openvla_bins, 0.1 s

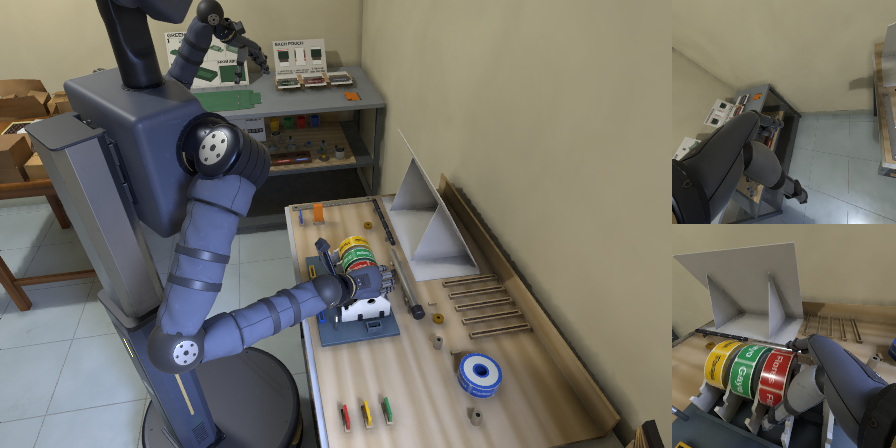R 69 137 1109, -3 16 99, 97 -23 6, 96, tips 12 -14 122, 22 111 122, 3 115 124, -14 120 117, -31 110 99. L -265 -470 1356, 1 79 62, -67 46 -58, 96, tips 15 12 123, 21 -106 124, 4 -106 125, -13 -107 122, -28 -104 102. Base. Camera 891, -1 -79 -62

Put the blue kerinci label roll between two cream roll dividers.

128 124 124 127 128 128 255 128 128 128 128 128 128 129 128 128 128 128 128 128 128 128 128 128 128 128 128 128 255 128 128 128 128 128 128 128 128 128 128 128 128 128 128 128 128 128 128
